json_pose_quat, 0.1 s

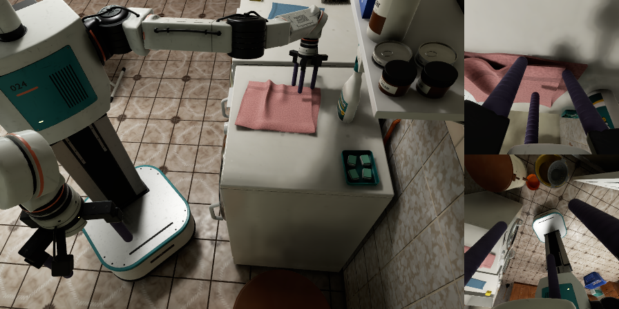R 591 -97 1212, 0 -1 -100, 41 -91 0, 116. L 350 770 877, 23 -30 -93, 52 84 -15, 69. Camera 951 -16 1789, -48 33 -81, 64 77 -5
{"right": {"position": [0.591, -0.097, 1.212], "rotation": [0.002, 0.978, 0.209, -0.002], "gripper": 0.116}, "left": {"position": [0.350, 0.770, 0.877], "rotation": [0.151, 0.253, 0.948, -0.119], "gripper": 0.069}}

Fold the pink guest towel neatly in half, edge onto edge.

{"left": {"position": [0.342, 0.769, 0.877], "rotation": [0.147, 0.295, 0.936, -0.123], "gripper": 0.059}}
